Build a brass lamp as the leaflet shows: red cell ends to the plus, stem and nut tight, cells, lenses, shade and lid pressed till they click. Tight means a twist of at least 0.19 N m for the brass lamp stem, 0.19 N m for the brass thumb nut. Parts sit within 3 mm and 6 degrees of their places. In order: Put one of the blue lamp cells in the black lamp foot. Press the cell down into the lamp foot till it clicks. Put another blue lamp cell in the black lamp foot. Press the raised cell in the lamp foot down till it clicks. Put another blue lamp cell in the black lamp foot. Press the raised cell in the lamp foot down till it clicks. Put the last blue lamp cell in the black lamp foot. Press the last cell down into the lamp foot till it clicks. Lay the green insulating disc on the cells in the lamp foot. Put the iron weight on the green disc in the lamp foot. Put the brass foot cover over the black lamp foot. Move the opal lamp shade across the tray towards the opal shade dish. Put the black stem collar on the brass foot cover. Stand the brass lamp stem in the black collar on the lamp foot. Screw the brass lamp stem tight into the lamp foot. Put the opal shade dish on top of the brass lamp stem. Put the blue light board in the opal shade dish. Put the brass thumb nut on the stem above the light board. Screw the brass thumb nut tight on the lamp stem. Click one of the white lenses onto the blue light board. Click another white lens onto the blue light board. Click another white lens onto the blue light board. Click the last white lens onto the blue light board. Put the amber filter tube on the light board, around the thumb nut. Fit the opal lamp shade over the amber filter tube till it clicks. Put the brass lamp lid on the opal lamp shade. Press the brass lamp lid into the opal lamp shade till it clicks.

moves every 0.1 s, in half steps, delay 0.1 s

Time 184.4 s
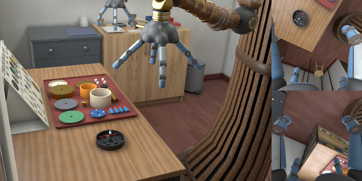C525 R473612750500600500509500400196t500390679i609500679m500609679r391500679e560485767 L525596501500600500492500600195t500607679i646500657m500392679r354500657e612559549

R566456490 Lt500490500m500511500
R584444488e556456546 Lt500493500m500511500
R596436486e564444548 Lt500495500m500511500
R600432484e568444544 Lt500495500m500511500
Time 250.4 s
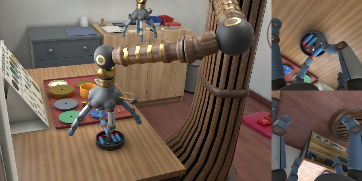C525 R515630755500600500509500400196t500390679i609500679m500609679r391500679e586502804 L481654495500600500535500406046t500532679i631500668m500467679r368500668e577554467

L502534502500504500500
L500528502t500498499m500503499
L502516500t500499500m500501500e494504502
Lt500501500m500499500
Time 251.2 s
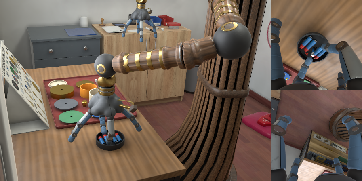C525 R515630755500600500509500400196t500390679i609500679m500609679r391500679e586502804 L481661495500600500533500406049t500534679i631500668m500465679r368500668e576558468

Li508500495r492500495
Li510500493r490500493
L502494500i509500493r492500493
L502486500i507500495r495500495
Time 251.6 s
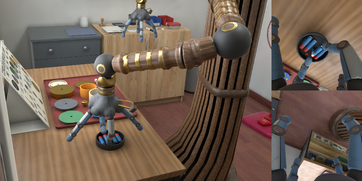C525 R515630755500600500509500400196t500390679i609500679m500609679r391500679e586502804 L481661495500600500533500406054t500537679i638500664m500463679r360500663e576558468

L502476500r495500496
L502470502i503500498r497500498
L502480502r497500497
Lr496500497
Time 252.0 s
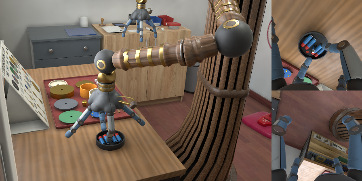C525 R515630755500600500509500400196t500390679i609500679m500609679r391500679e586502804 L481657496500600500533500406054t500537679i646500658m500463679r358500661e577556467

hold
hold
Lt500494500m500505500
L502498500
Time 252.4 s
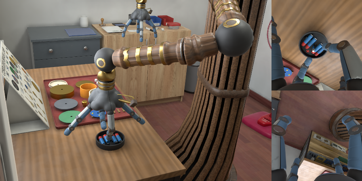C525 R515630755500600500509500400196t500390679i609500679m500609679r391500679e586502804 L481656496500600500533500406054t500537679i645500659m500463679r355500658e577555467

Lt500494500m500505500
Lt500494500m500506500
Lt500494500m500505500
Lt500494500m500506500
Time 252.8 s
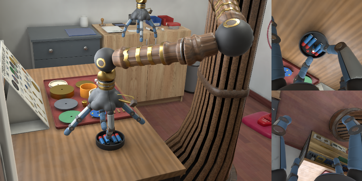C525 R515630755500600500509500400196t500390679i609500679m500609679r391500679e586502804 L481656496500600500533500406040t500529679i645500659m500469679r354500658e577555467

Lt500494500m500506500
Lt500494500m500506500
Lt500494499m500506499
Lt500494499m500506499
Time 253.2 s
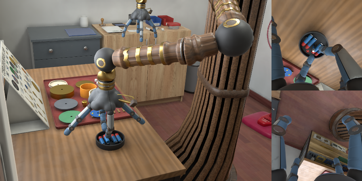C525 R515630755500600500509500400196t500390679i609500679m500609679r391500679e586502804 L481656496500600500533500406025t500521680i645500659m500476679r354500658e577555467

Lt500494500m500506500
Lt500495500m500505500
Lt500495500m500505500
Lt500495500m500506500
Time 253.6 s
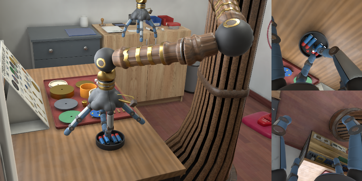C525 R515630755500600500509500400196t500390679i609500679m500609679r391500679e586502804 L481656496500600500533500406011t500514679i645500659m500483679r354500658e577555467

Lt500495500m500505500
Lt500495500m500506500
L502502500m500506500
L500508500t500497498m500505497
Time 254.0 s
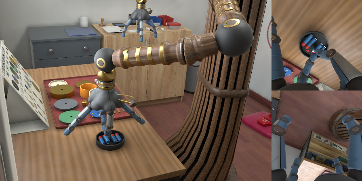C525 R515630755500600500509500400196t500390679i609500679m500609679r391500679e586502804 L481656496500600500533500406000t500508679i645500659m500489680r354500658e577555467

L500512500t500490494i499500501m500515491r504500504
L500514500t500483490i496500503m500524484r508500506
L502516500t500477485i492500507m500533476r508500506
L502516500i492500506r508500506
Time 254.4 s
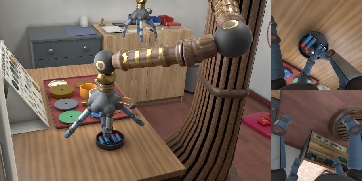C525 R515630755500600500509500400196t500390679i609500679m500609679r391500679e586502804 L480659495500600500533500406000t500505678i643500660m500491679r358500661e576557468

L502514500i492500506r508500506
L502516500i492500506r508500505
L502516500i492500505r508500505
L502514500i493500505r508500505
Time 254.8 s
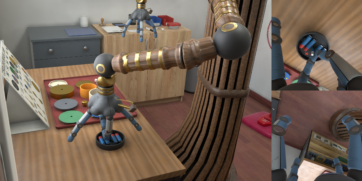C525 R515630755500600500509500400196t500390679i609500679m500609679r391500679e586502804 L480661495500600500533500406000t500505678i633500668m500492678r369500669e576558468

L504516500r508500505
Li496500502r509500505
L504510500i501500499
L504502500i502500499r505500502
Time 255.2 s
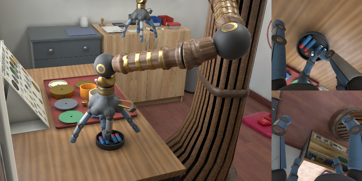C525 R515630755500600500509500400196t500390679i609500679m500609679r391500679e585502805 L480661495500600500533500406000t500505678i626500673m500492678r378500674e576559468

L502492500i498500501r504500501
L502482500i498500501r503500501
L504474500t500483488i500500499m500527480r498500499
L504472500t500502496i510500493m500505492r487500493
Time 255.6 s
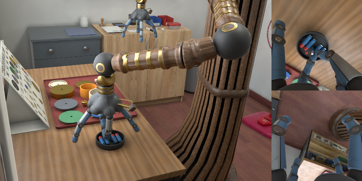C525 R515630754500600500509500400196t500390679i609500679m500609679r391500679e586502804 L480660495500600500533500406000t500505678i625500674m500492679r384500677e576558468

L502478502t500525500i515500490m500479499r475500485e496484496
Lt500529502i516500489m500472502r479500487
Lt500522502i512500490m500472504r486500490
Lt500513501r491500493
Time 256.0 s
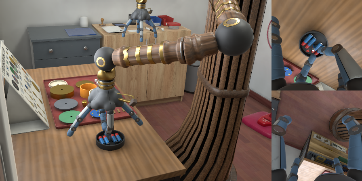C525 R515630755500600500509500400196t500390679i609500679m500609679r391500679e586502804 L481655496500600500533500406028t500526678i640500663m500478677r363500665e576555467

Lt500506500i505500496
hold
L500494502
L492480510500496500500i501500499
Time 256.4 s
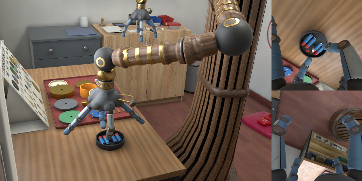C525 R515630755500600500509500400196t500390679i609500679m500609679r391500679e586502804 L480656495500600500533500406056t500538679i645500659m500462679r354500657e576555467

L480466524500488500500
L460464544500478500500
L450468556500474500500
L468482538500482500500
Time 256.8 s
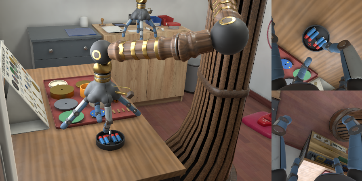C525 R515630755500600500509500400196t500390679i609500679m500609679r391500679e586502804 L475650501500600500542500409056t500538679i646500658m500462679r354500658e571554468

hold
hold
hold
hold
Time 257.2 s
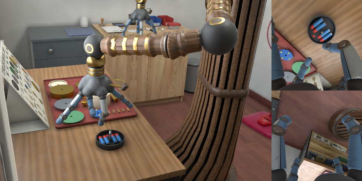C525 R515630755500600500509500400196t500390679i609500679m500609679r391500679e586502804 L471647505500600500549500413057t500538679i646500658m500462679r354500658e566555468

hold
Lt500505502i498500502m500495502r502500502
Lt500523506i489500509m500477506r511500509
Lt500545505i476500516m500452505r522500515
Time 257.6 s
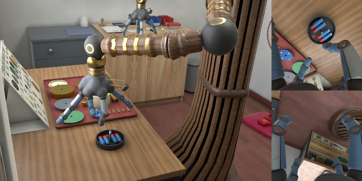C525 R515630755500600500509500400196t500390679i609500679m500609679r391500679e586502804 L471648505500600500549500413059t500539680i646500658m500461679r354500658e566555469

Lt500555499i472500516m500445499r526500516
Lt500544495i475500512m500452494r525500512
Lt500525495
Lt500512497
